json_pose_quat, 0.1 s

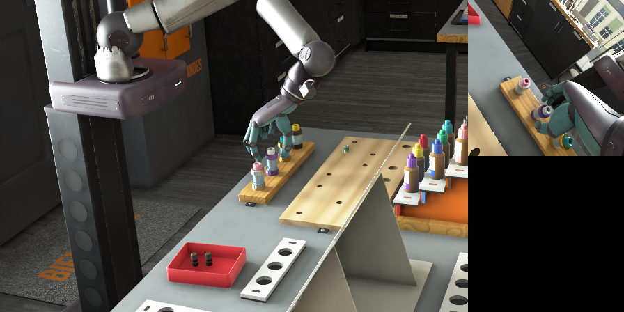R 506 -81 66, 1 0 -100, -88 -47 -1, 42, tips 15 18 125, 24 75 126, 6 75 125, -10 41 66, -21 39 59. Base. Camera 1266 -1505 733, -48 79 -38, 87 49 -8
{"arm": {"position": [0.506, -0.081, 0.066], "rotation": [0.002, -0.857, 0.515, -0.005], "gripper": 0.042, "thumb": [0.015, 0.018, 0.125], "index": [0.024, 0.075, 0.126], "middle": [0.006, 0.075, 0.125], "ring": [-0.010, 0.041, 0.066], "little": [-0.021, 0.039, 0.059]}, "base": [0.000, 0.000, 0.000]}

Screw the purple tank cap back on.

{"arm": {"position": [0.506, -0.080, 0.067], "rotation": [0.000, -0.947, 0.322, -0.009], "gripper": 0.043}}
